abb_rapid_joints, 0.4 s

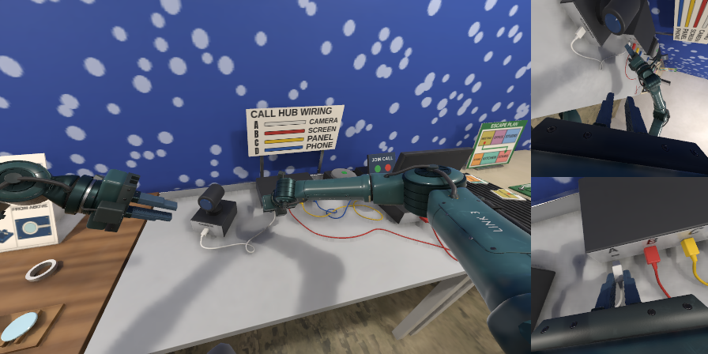R joints 85 33 -106 88 -128 56 72, 615 -157 38, 57 0 -82, 1 -100 0, 15. L joints 88 66 -83 112 -54 50 -134, 449 133 231, 16 -80 -57, 11 -56 82, 21. Torso joints 355. Base. Camera 117 -18 505, 83 -17 -53, -20 -98 0
T_ROB_R: MoveAbsJ [85.4,33.1,-105.6,87.9,-128.2,55.6,71.6], vmax, fine, tool0;
T_ROB_R: g_MoveTo 14.8;
T_ROB_L: MoveAbsJ [87.5,65.8,-83.1,112.4,-54.4,49.7,-133.9], vmax, fine, tool0;
T_ROB_L: g_MoveTo 20.7;
Set_torso [354.8];
Set_base [0.0,0.0,0.0];

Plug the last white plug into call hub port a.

T_ROB_R: MoveAbsJ [85.2,32.4,-105.3,86.0,-127.6,55.0,70.5], vmax, fine, tool0;
T_ROB_R: g_MoveTo 0.0;
Set_base [0.0,-0.2,0.0];
